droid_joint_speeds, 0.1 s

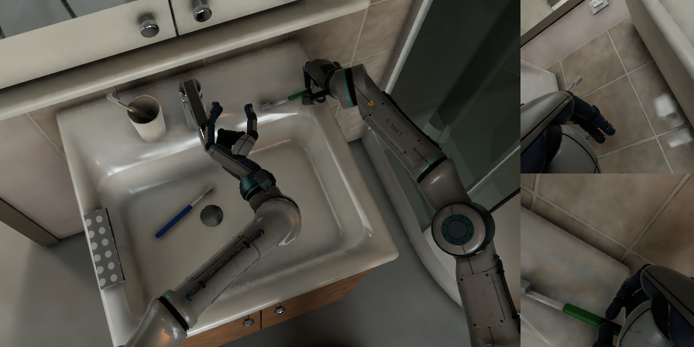R joints 106 12 52 34 104 54 -167, 796 -145 876, 4 14 -99, 100 -9 3, 0, tips 18 36 104, 19 57 103, 7 33 76, -8 29 69, -17 30 61. L joints 121 35 70 105 1 88 -4, 680 71 1111, 90 -44 9, -44 -86 25, 45, tips 15 -18 122, 24 -77 123, 6 -78 123, -9 -32 79, -18 -32 70. Torso joints 662. Camera 231 169 1950, 35 -12 -93, -32 -95 0

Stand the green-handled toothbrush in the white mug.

[0.25, 0.30, 0.18, 0.53, 0.10, -0.16, 0.47, 1.00, 0.000, 0.000, 0.000, 0.000, -0.015, -0.003, 0.000, 0.000, 0.000, 0.000, 0.000, 0.000, 0.000, 0.000, 0.000, 0.00, 0.00, -0.01, 0.01, -0.01, 0.01, 0.00, 0.52, 0.000, 0.000, 0.000, 0.000, 0.000, 0.000, 0.000, 0.000, 0.000, 0.000, 0.000, 0.000, 0.000, 0.000, 0.000, 0.000]
